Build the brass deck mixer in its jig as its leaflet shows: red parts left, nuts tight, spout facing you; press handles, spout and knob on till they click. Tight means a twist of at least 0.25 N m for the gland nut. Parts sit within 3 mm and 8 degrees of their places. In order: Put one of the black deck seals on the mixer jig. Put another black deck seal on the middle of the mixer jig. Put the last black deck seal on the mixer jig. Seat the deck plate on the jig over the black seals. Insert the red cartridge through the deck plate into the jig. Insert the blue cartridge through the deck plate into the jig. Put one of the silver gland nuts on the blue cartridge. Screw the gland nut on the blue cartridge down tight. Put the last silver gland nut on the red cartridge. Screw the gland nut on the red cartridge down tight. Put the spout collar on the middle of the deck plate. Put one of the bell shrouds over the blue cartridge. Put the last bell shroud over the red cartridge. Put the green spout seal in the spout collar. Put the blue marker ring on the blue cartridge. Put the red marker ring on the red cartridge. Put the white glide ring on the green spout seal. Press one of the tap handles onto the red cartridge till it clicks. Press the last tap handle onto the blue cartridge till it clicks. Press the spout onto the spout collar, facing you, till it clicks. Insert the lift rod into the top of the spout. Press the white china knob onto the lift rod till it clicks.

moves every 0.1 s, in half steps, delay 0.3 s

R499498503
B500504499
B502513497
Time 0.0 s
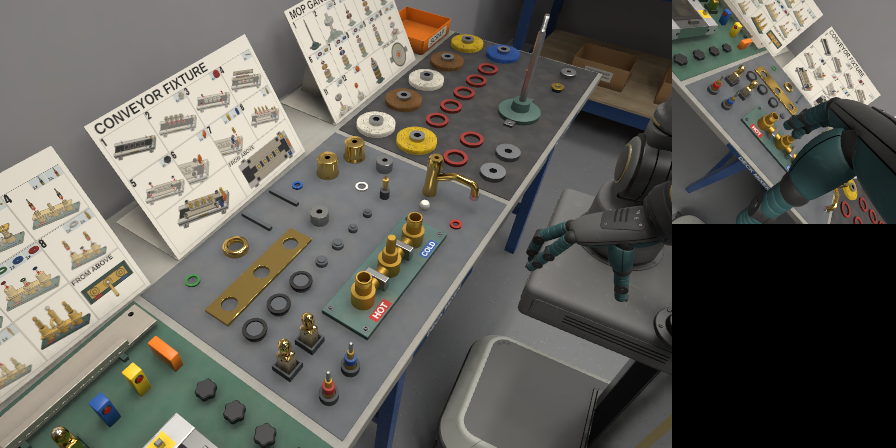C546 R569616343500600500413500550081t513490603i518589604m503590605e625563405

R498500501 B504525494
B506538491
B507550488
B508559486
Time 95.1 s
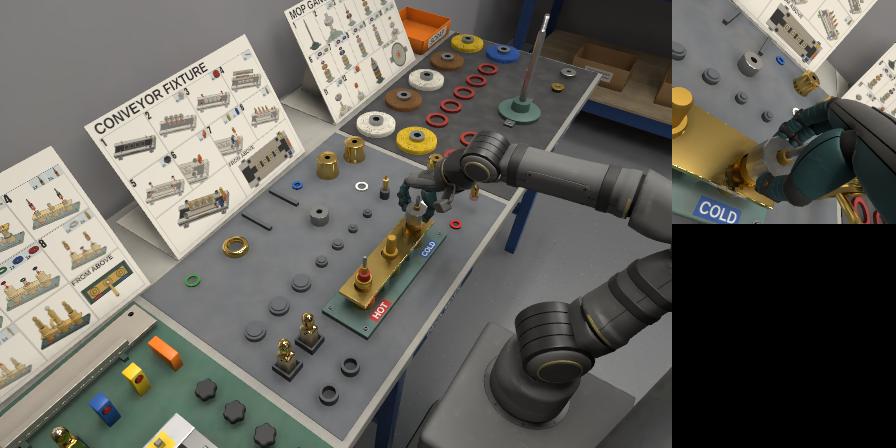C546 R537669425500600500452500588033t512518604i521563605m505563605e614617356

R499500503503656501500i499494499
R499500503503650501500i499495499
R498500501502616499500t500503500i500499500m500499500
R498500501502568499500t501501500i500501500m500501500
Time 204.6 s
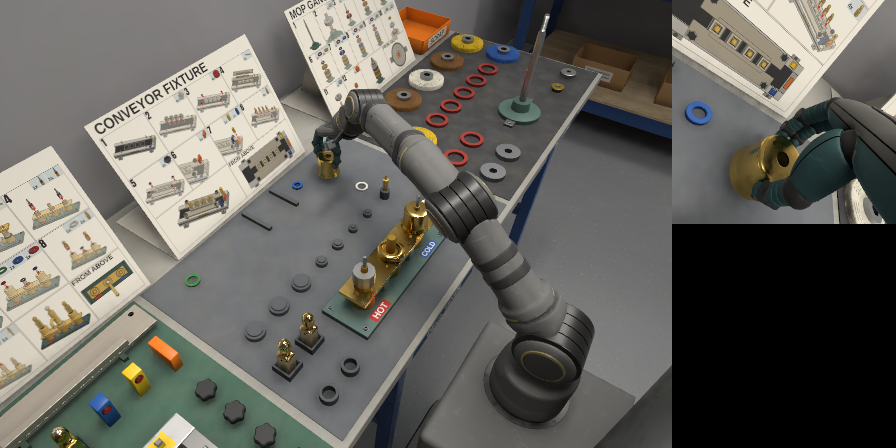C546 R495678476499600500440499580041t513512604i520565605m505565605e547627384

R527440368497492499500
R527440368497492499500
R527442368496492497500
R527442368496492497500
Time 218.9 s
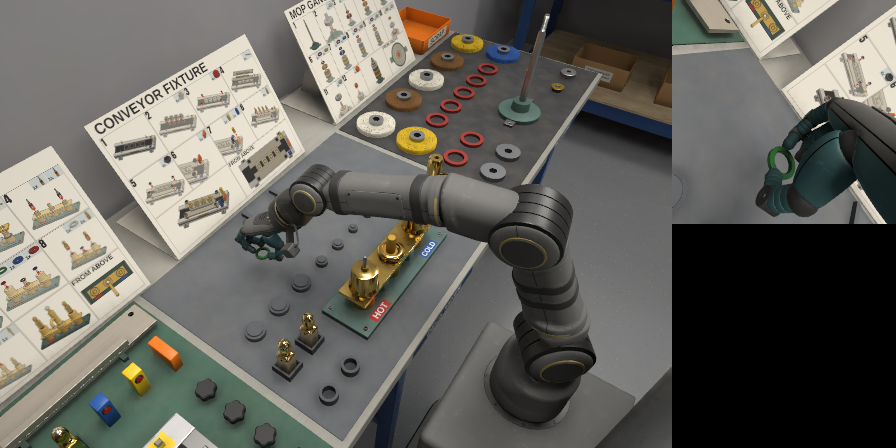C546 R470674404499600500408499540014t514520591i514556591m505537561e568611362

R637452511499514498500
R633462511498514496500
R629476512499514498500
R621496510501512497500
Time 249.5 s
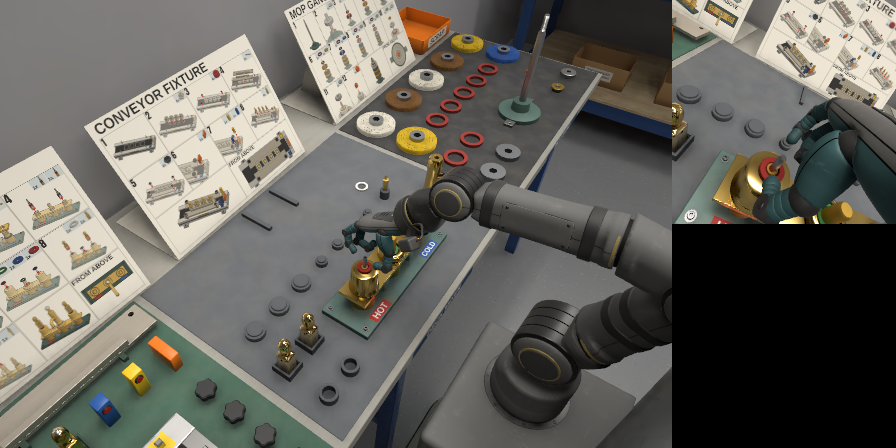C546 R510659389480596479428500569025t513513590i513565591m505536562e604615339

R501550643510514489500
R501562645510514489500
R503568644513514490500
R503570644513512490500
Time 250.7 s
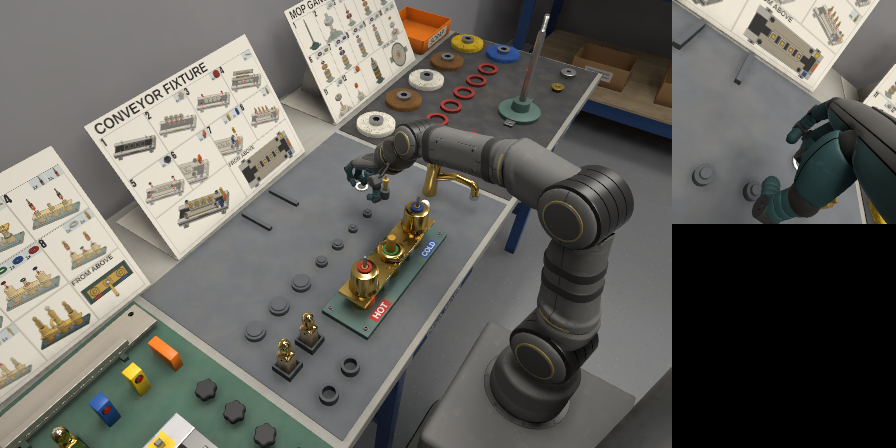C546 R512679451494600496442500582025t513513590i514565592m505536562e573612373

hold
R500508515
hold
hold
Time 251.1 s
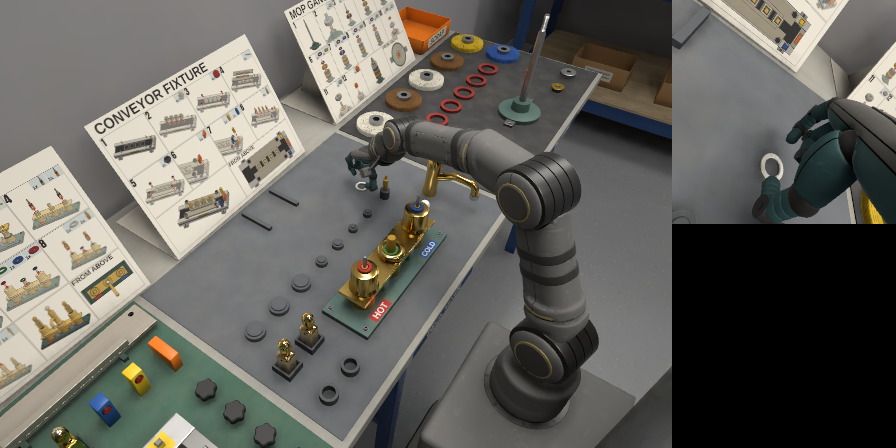C546 R513687468499600500446499584025t513513590i514565592m505536562e566616382

hold
R500512500
R502524499
R502536499
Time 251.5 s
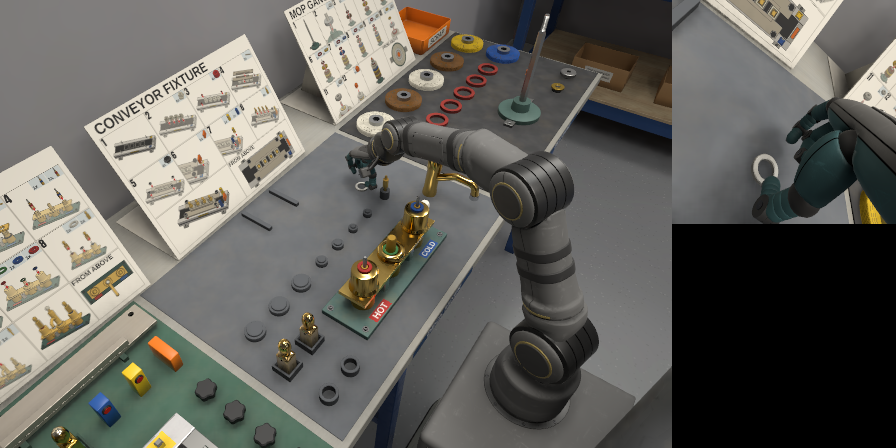C546 R513687469499600502446498584025t513513590i514565592m505536562e566617383

R502538499
R500528500
R500516500
hold
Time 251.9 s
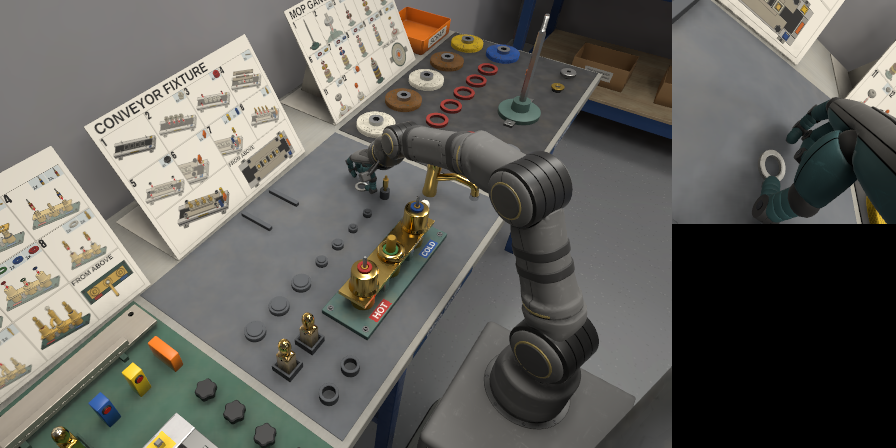C546 R513692469499600502446498584025t513513590i514565592m505536562e566617383

Rt500503500i500497500
Rt500505500i500495500
hold
Rt501503500i501495500
Rt501502500i501495500
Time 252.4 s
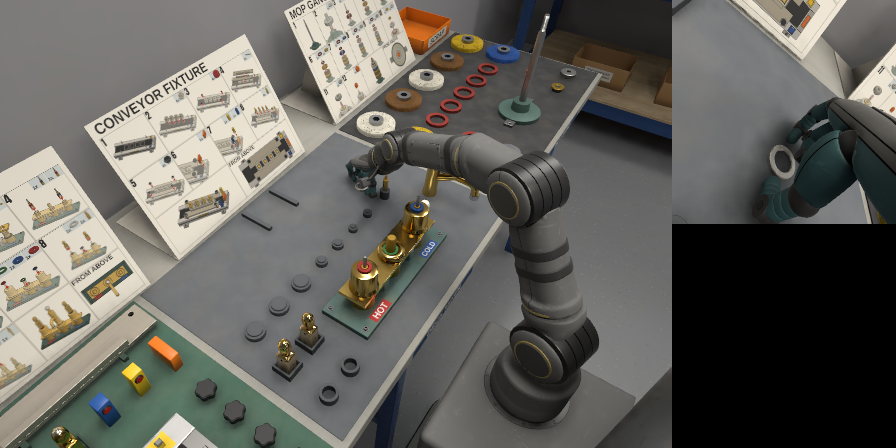C546 R513693469499600502446498584024t513514590i513565591m505536562e565617384

Ri501495500
Rt500502500i500495500
Rt500503500i500495500
Ri499500500
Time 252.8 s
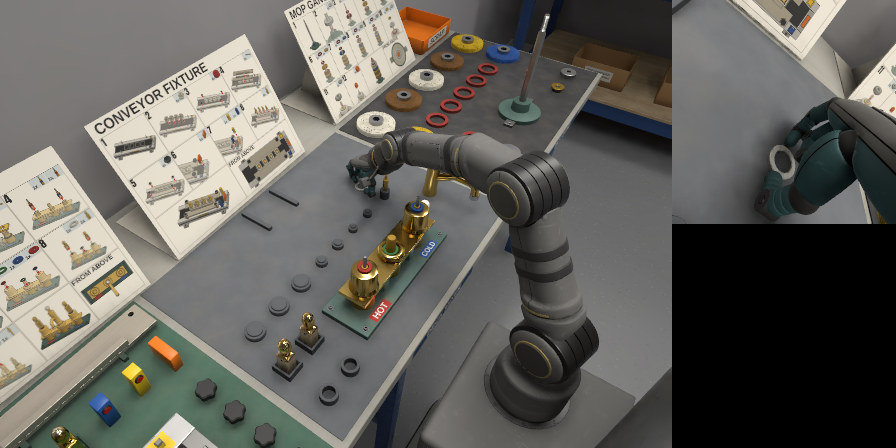C546 R513693469499600502446498584017t514518590i514559591m505536562e565618384

Rt500501500i500498500
Rt500502499i500497499m500500497
hold
Rt501503499i501496499
Rm500500497
hold
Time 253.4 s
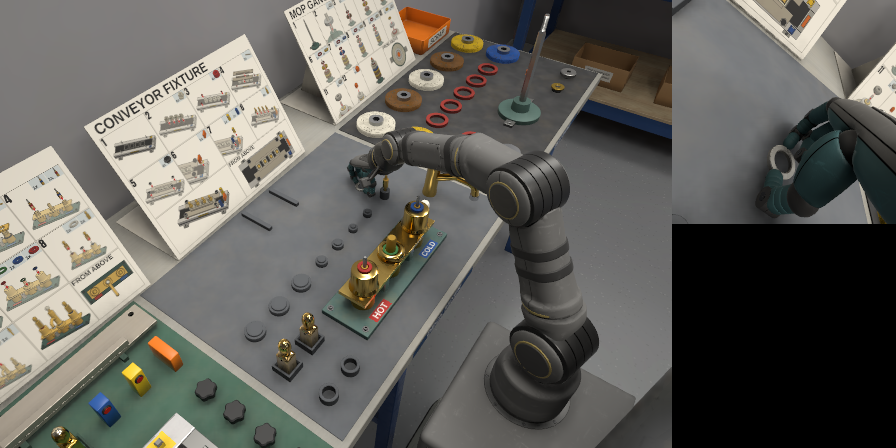C546 R513693469499600502446498584015t514520590i514557591m505536561e565618384

hold
R500500500t500502499m500500498
R500496500
R500490500
R500484500
R499468498
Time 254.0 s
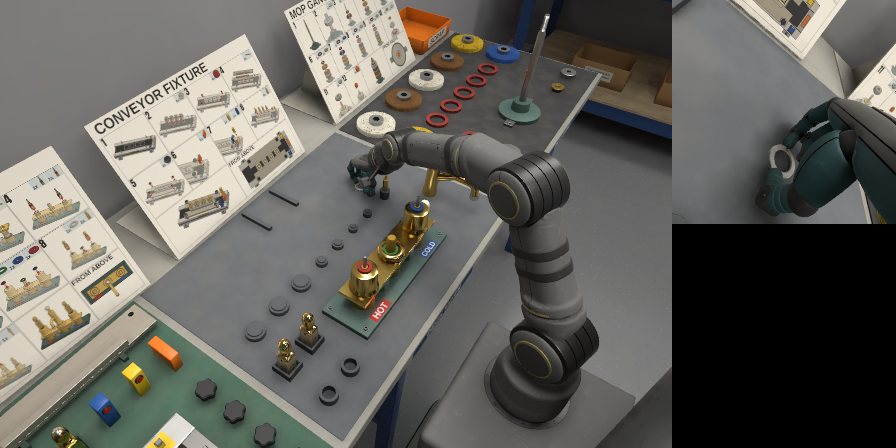C546 R513693469499600502446498584014t514520591i515557592m505537556e565617384

R500454491500498500500
R502432477500496500500
R507414459498492501500
R511398444498490501500
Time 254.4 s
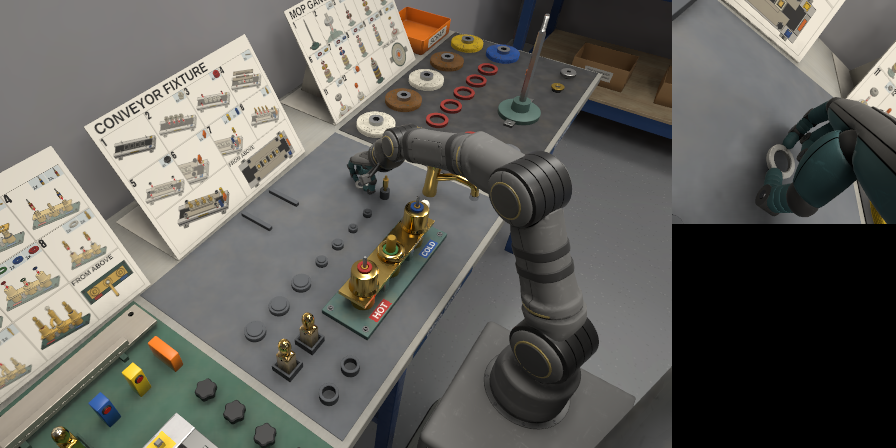C546 R513690468499600502446498584014t514520591i515557592m505537556e566617383

R512390437498488501500
R513398434499486498500
R513416432499486498500
R515444423499484498500
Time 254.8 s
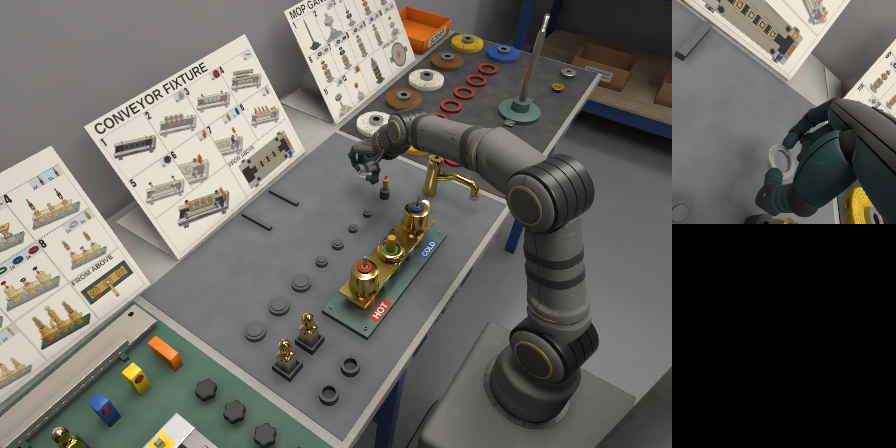C546 R514675461498600502442498582014t514520591i515557592m505537556e572613375

R517468408497482499500
R522484386497478499500
R524492367497474499500
R525494356499472498500
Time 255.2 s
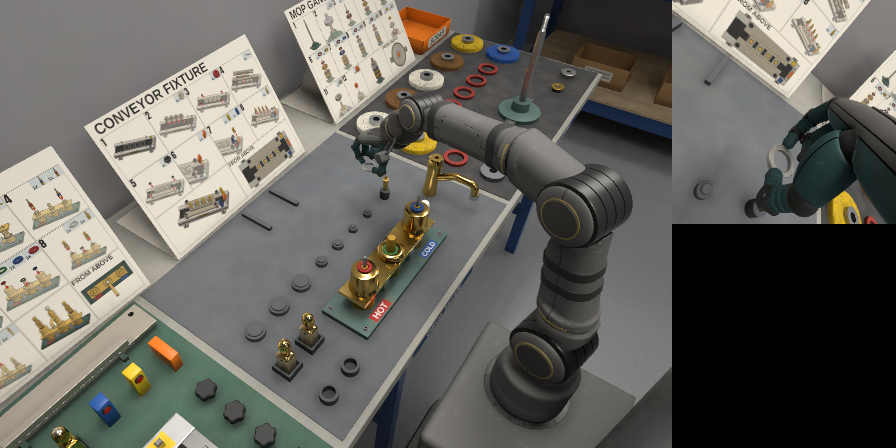C546 R516664449499600502436498577014t514520591i515557592m505537556e579610365

R526498353497470499500
R525502360496472497500
R524508372496474497500
R520510396497480499500
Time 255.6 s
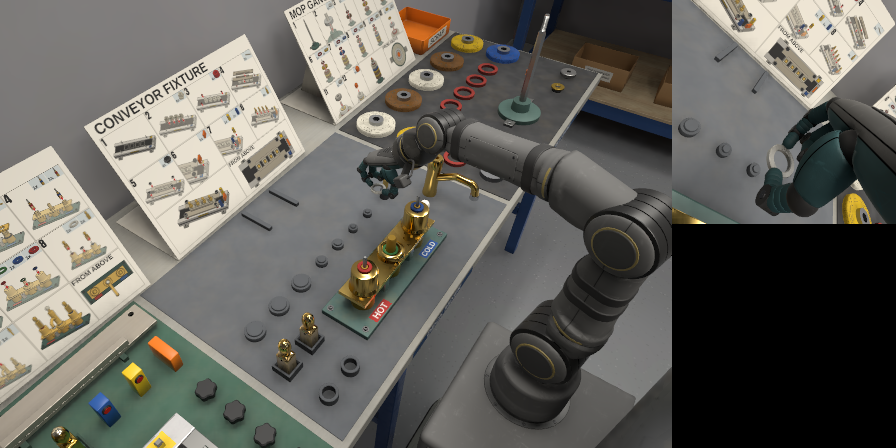C546 R520663428499600501426498567014t514520591i515557592m505537556e591610351

R516512420497484499500
R508508452
R504506476
hold
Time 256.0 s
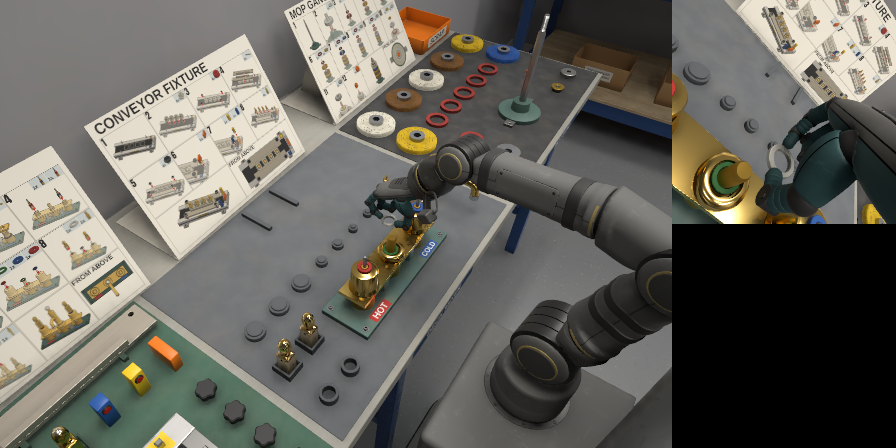C546 R523664410499600501418499558014t514520591i515557592m505537556e602614341

R499502498499498498500
hold
hold
R499506503
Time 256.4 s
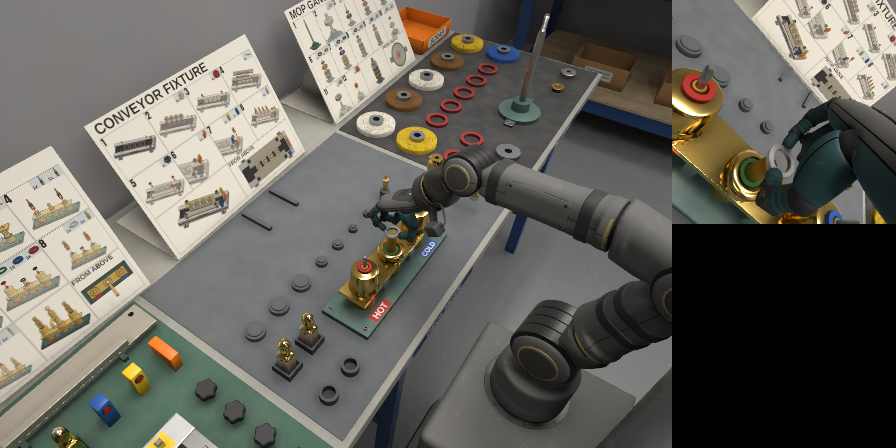C546 R524665406500600500417500556014t514520591i515557592m505537556e603615340

R499512503
R501518502
R501520502
R501520502
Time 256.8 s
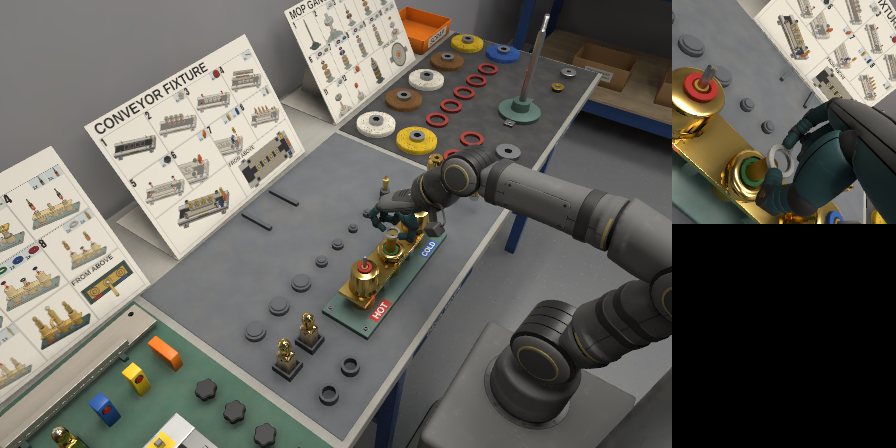C546 R524666406500600500417500555014t514520591i515557592m505537556e603615340

R499518503499500503500
R499516503492500506500
R499510503484500512500
R500508504473500517500
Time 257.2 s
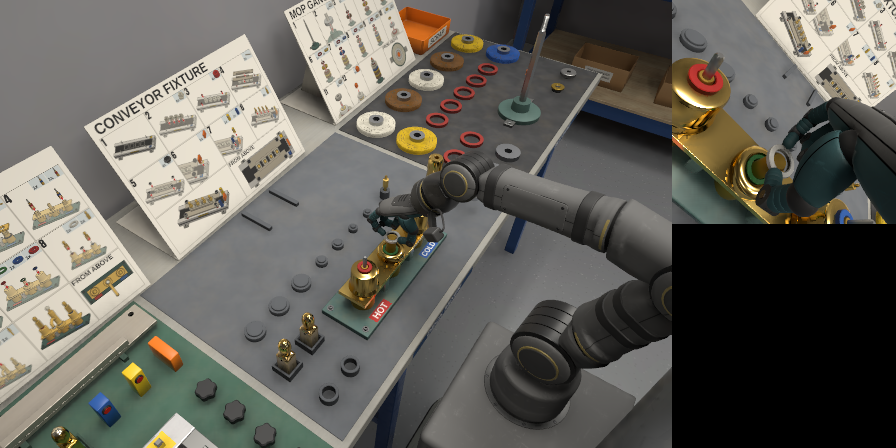C546 R524669406500600500417500555014t514520591i515557592m505537556e603614340

R502506504464500523500
R503506505459500526500e499492531
R503508505457500527500
R503510505455500527500
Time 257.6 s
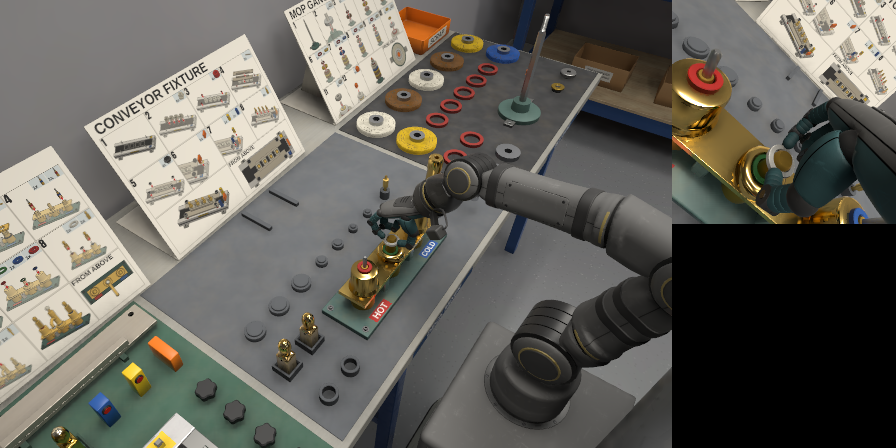C546 R524670406492599488417500555014t514520591i515557592m505537556e604614344

R500512504457500527500
R500512504460500528500
R500514504463500524500
R502518504472500520500
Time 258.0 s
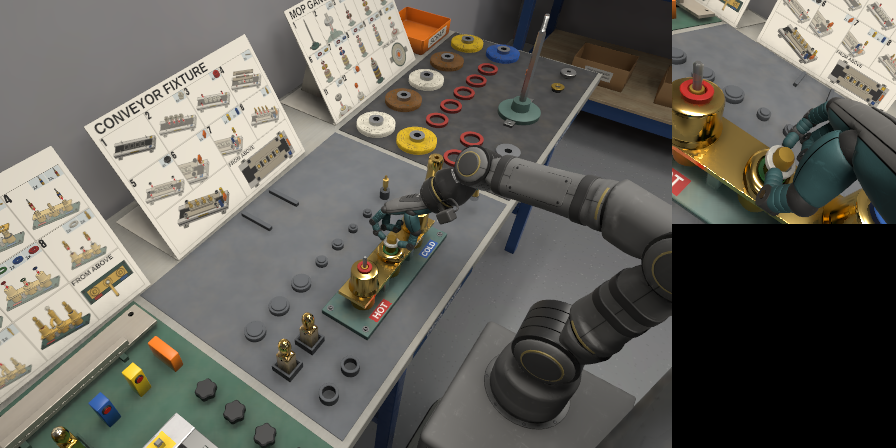C546 R524672406478591466417500555014t514520591i515557592m505537556e603613349

R502520504482502513500
R501516502
hold
hold
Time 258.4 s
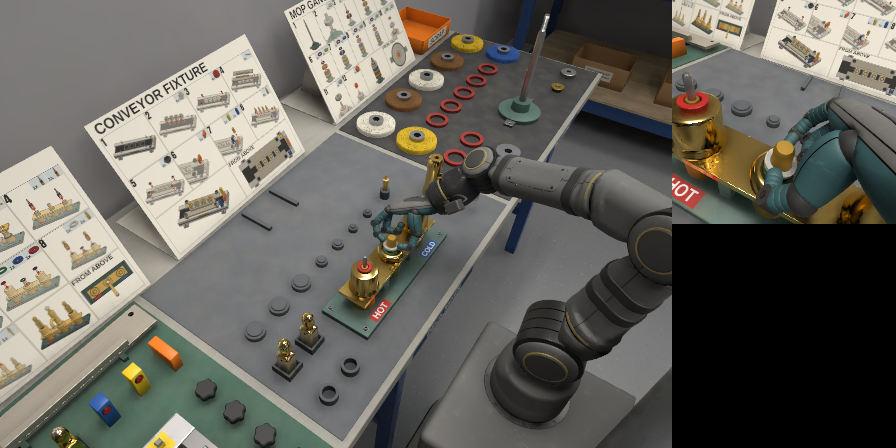C546 R523674406468581451417500555014t514520591i515557592m505537556e601611354

hold
hold
Rt499501500i500497499
Rt500501500i500499500
Rt500499500i500501500
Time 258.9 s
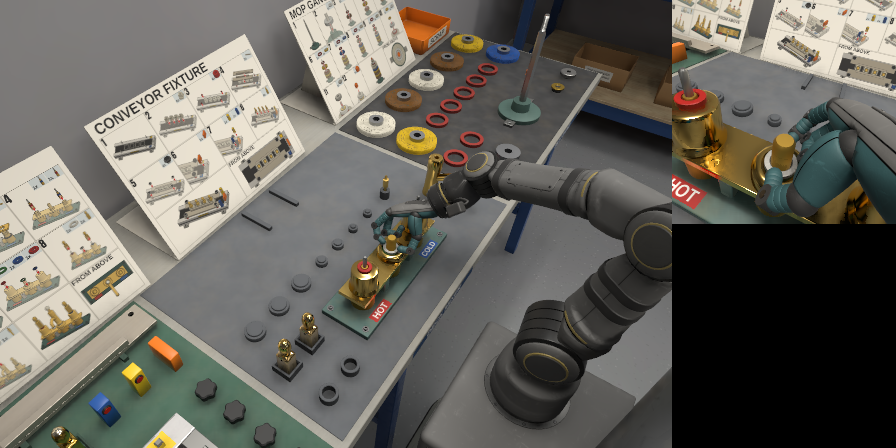C546 R523675406466580451417499556014t514520591i515557592m505537556e600611354

Rt500498500i500502500
Rt500497500i500503500
Rt500496500i500504500
Rt499496500i499505500m500500502
Rm500500504
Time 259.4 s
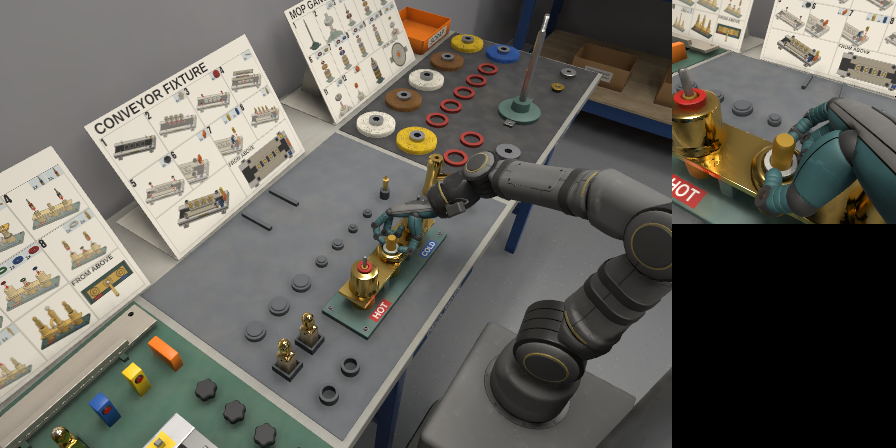C546 R523675406466580451417500556016t514519591i515559592m505537556e600611354

Rm500500505
Rm500500504
Rm500500503
hold
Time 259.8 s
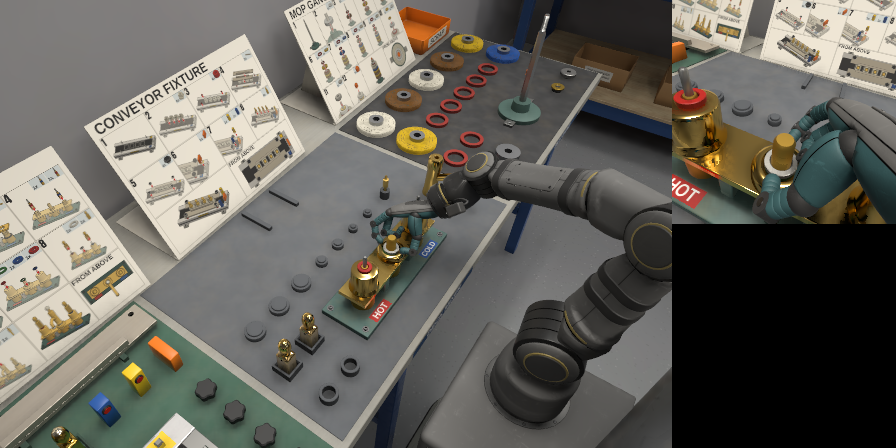C546 R523675406466580451417500556022t514515591i514563592m505536559e600611354

hold
R498476501501498497500
R498454501503498496500
R497446499515498489500
R497454499525500484500
R496466497536500477500
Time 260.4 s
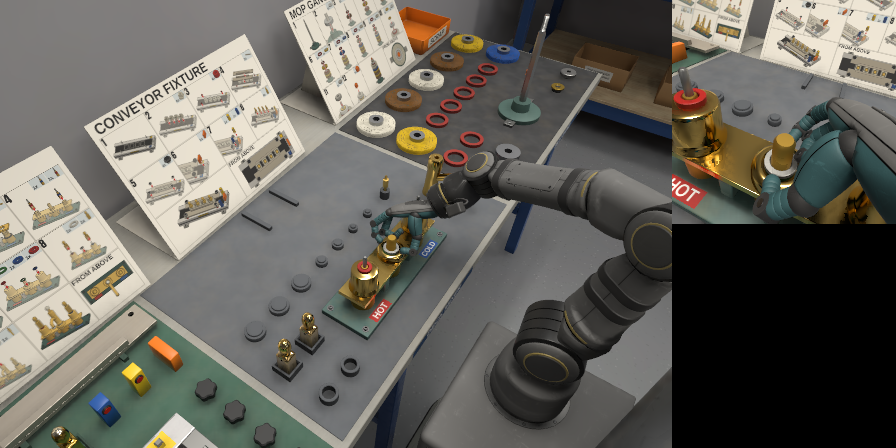C546 R523673406467580451417500555023t513515591i514564592m505536562e601611354

R496472497539502475500
R496474495543500473500
R496476495543500473500
R496476495543500473500
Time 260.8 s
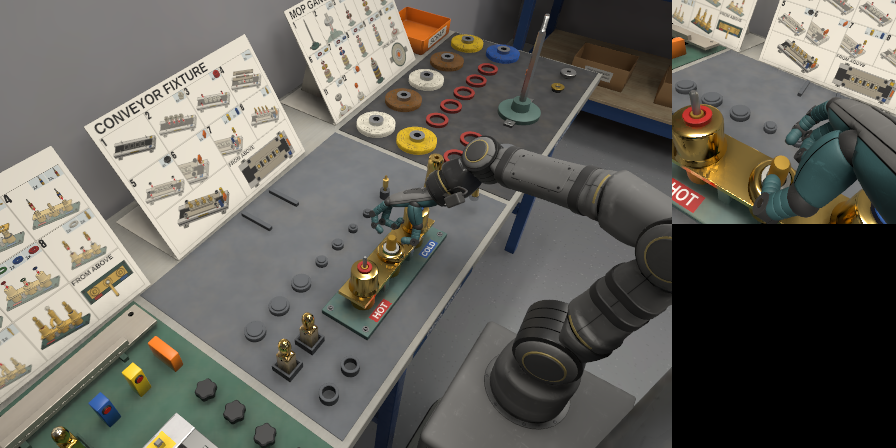C546 R523667406475589461417500555023t513515591i514564592m505536562e604613349

R494478496541500474500
R496480497537500476500
R496484497532500478500
R497488499
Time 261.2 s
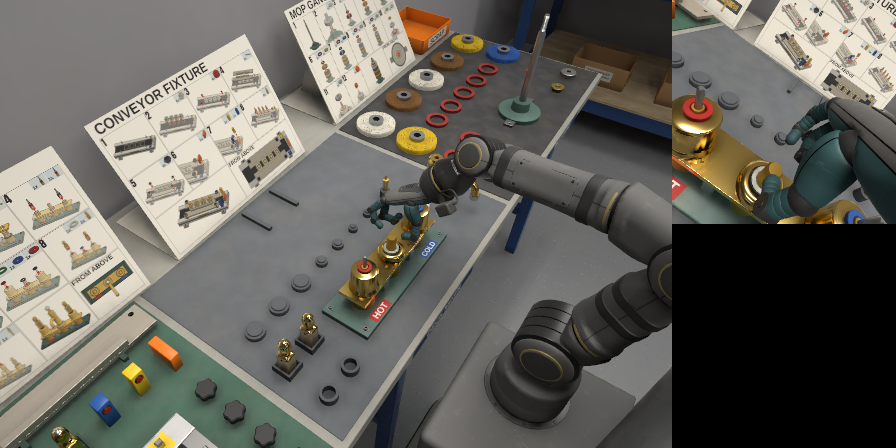C546 R523663406488598483417500555023t513515591i514564592m505536562e604614343

R497492499512500492500
hold
hold
hold
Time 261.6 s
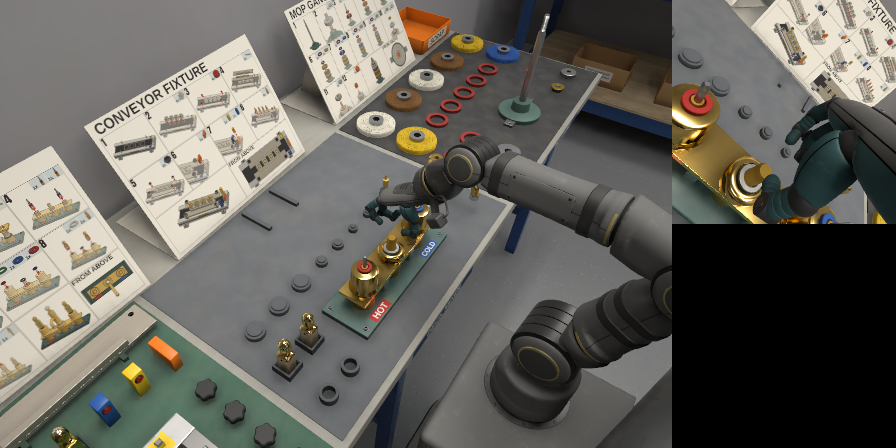C546 R523661406499600499417500555023t513515591i514564592m505536562e603615340

hold
Rt500500501i500501501m500500501
Rt501496506i500506508m499501510
Rt501488512i502516512m498512529
Rt502479512i505522511m499532540
Rt500480507i504517505m501549532
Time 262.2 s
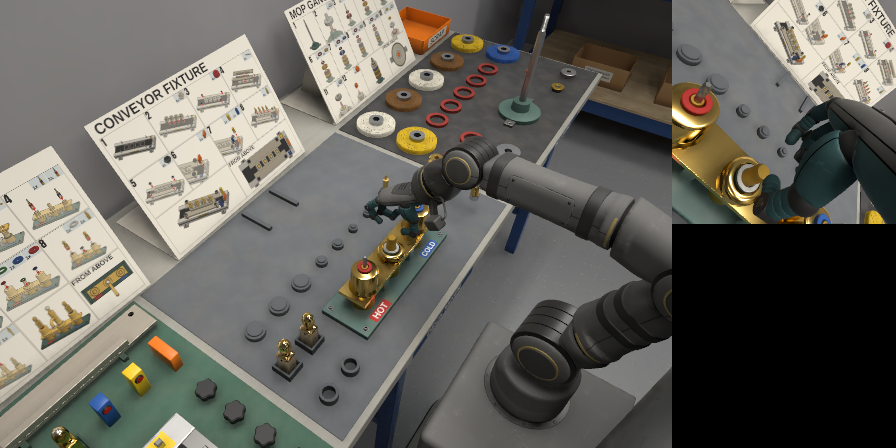C546 R523661406500600500417500555023t513515591i514564592m505536563e603615340

Rt499485501i505507501m501539516
Rt498493499i503503499m501525502
Ri502503499m501512499
Rm500507500
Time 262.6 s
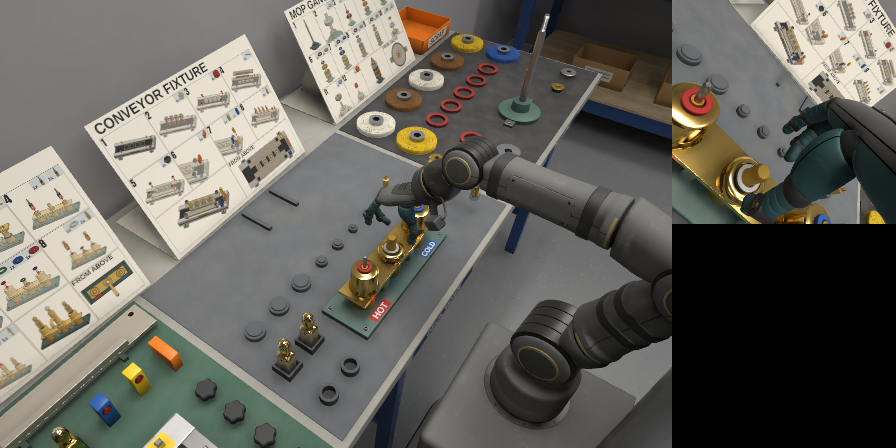C546 R523661406500600500417500555073t515494604i517588605m504571605e603615340

hold
hold
hold
R489484492t500503501i500499500m500499500
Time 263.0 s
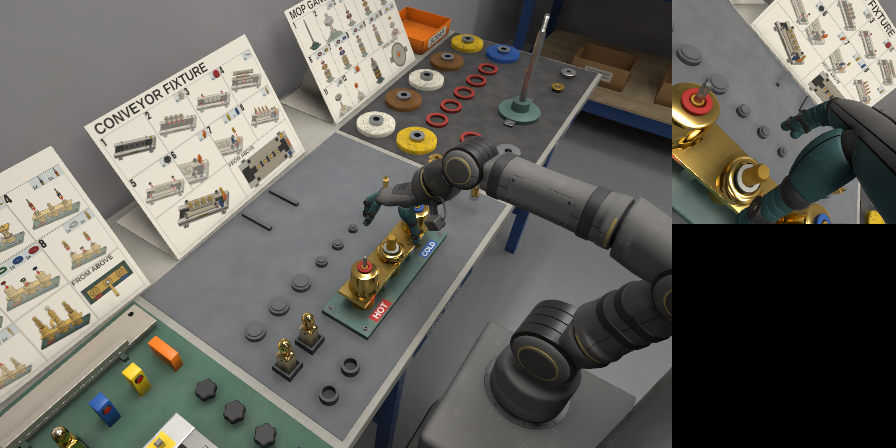C546 R523661406500600500417500555081t513490603i520587605m505590605e603615340

R476466478t500511501i500493500m500493500
R451456452500502500500t500516501i500489500m500488500
R429456429t500514501m500488500
R412466411t500512500i501491499m500488500
R403480402498502501500t500512500i500488500m500488500
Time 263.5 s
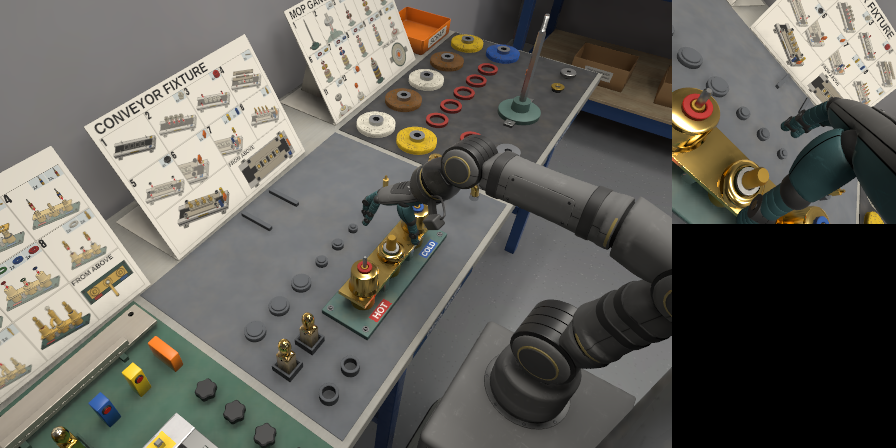C546 R521658404500600500417500555076t513496604i519582606m505586605e603615340

R403508402498504501500t500506500i500488500m500488500
R405536405t500505500i500495500m500495500
R409560408t500503500i500497500m500495500
R412568411t500503500i500498500m500499500
